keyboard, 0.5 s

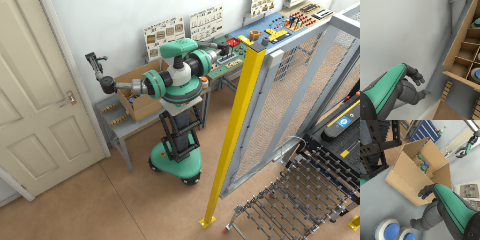R 24 1497 1886, -8 99 9, -78 -1 -62, 65, tips 15 7 124, 23 86 126, 6 87 126, -10 40 66, -21 39 60. L -642 1383 1603, 3 97 -26, 10 -26 -96, 17, tips 15 -31 124, 24 -62 125, 6 -63 125, -10 -40 66, -21 -39 59. Base. Camera 1765, 1 78 63, 100 -1 0

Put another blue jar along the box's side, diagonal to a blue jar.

R> d37 f89 w50 i1 e2
